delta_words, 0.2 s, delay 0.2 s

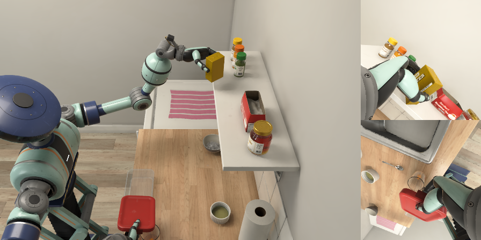R -162 1101 622, 24 18 95, -4 98 -18, 0, tips 16 38 124, 22 51 125, 4 52 124, -13 50 122. L 131 689 1063, 58 21 -78, -81 6 -59, 55, tips 14 -10 124, 22 -80 125, 4 -81 126, -12 -81 121. Camera 1308, 0 68 74, 100 0 0

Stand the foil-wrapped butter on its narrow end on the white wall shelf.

R right 0 tipaway 0t500514496i499492497m500497498r501497499 L right 51 down 9 near 40 tipnear 4 ccw 3 tipleft 2 close 15t505452485i499528494m500516497r500507499
